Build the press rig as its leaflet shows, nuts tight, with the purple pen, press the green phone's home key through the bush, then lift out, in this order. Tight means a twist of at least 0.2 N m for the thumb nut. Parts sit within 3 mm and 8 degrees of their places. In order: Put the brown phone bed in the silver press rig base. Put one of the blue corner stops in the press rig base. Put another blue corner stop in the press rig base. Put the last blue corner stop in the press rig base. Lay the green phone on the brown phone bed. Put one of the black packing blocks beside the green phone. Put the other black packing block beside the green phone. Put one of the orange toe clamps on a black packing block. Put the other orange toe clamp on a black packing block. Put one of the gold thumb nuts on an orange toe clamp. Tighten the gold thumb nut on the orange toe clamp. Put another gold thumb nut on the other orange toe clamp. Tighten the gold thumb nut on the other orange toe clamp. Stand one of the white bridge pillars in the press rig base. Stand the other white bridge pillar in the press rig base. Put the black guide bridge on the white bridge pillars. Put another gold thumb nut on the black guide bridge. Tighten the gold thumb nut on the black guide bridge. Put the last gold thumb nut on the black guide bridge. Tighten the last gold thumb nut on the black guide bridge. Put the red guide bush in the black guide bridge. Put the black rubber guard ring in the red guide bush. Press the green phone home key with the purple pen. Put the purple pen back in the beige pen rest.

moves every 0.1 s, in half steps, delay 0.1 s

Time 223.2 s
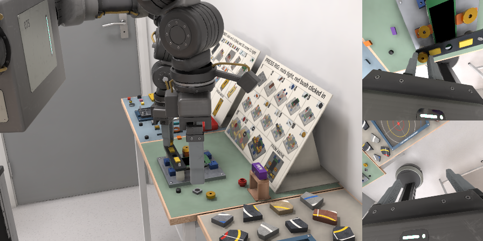C522 R501590425500600500498500400110e448495401 L482656585500600500461500408024e481558638

L500498497500616500500
L500498497500616500500
L499498496500618500500e503492498
L499498496498618501500
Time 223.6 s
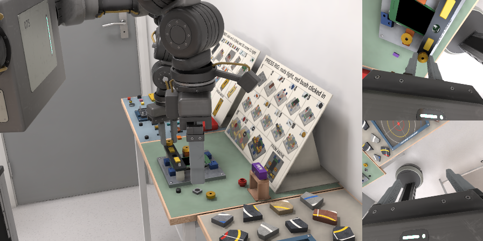C522 R501590425500600500498500400110e448495401 L482656585500600500403500475024e482556637

L499498496498618501500e502490496
L499498496500618500500
L499498496500618500500
L499498496500616500500e504490495
